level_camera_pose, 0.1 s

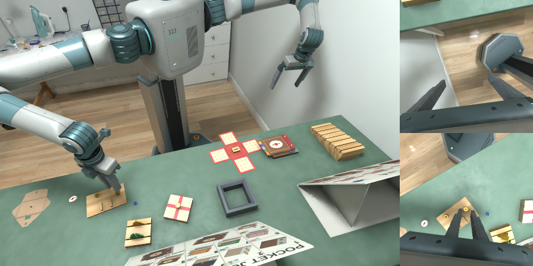R -341 646 371, 1 100 0, 93 -1 -38, 26. L 410 594 900, -11 97 20, -98 -7 -20, 128. Base. Camera 707, -3 72 70, 100 4 0
R415662343501600500593499462026 L603649475489597520402493480128 B500500500

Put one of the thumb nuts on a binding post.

R415663343 L602649475
